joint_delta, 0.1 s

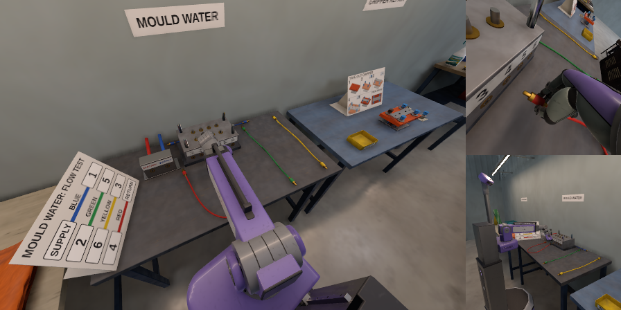R joints 14 84 23 -29 -78 95, 558 -213 67, 15 11 -98, -20 -97 -14, 11, tips 15 35 122, 23 62 123, 7 59 123, -7 29 65, -17 30 61. Torso joints 710. Base. Camera 19 123 808, 53 -40 -75, -60 -80 0

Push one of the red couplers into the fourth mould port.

R501502513502480499489t503524489i498486496m499489495r499500498l502501502
